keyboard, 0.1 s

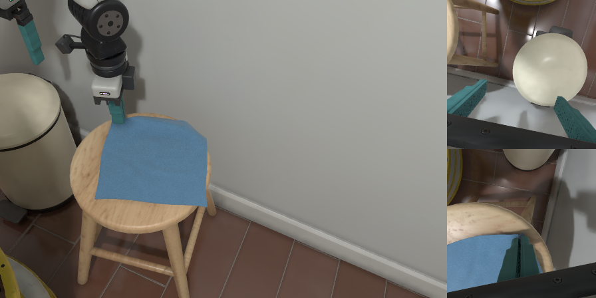R -160 635 527, 0 100 0, 0 0 100, 2. L -375 536 608, 0 100 0, -92 0 39, 110. Camera 1114, 9 81 58, 99 -11 0

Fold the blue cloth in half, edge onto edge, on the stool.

R> a8 r5 w6 x2
